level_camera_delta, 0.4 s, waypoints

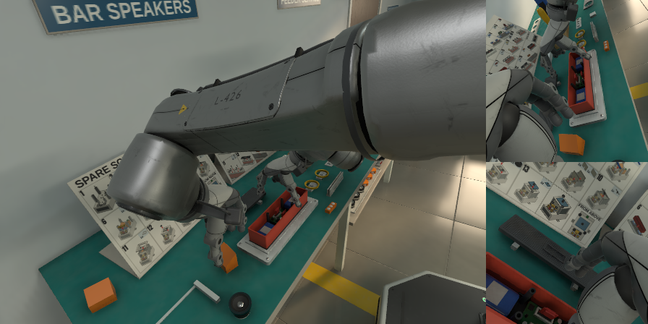R 51 460 594, -1 100 1, -78 -1 63, 104, tips 9 -10 133, 26 111 135, 7 112 136, -10 43 72. L -64 347 333, 0 100 0, -30 0 -95, 66, tips 12 -10 134, 26 -92 135, 7 -92 135, -11 -44 71. Base. Camera 565, -5 49 87, 99 11 0

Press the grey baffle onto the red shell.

R541494537500501500500t500502500i500499500m500498499r500500500 L500500500500500500501t500500500i500500500m500500500r500500500 B500500500
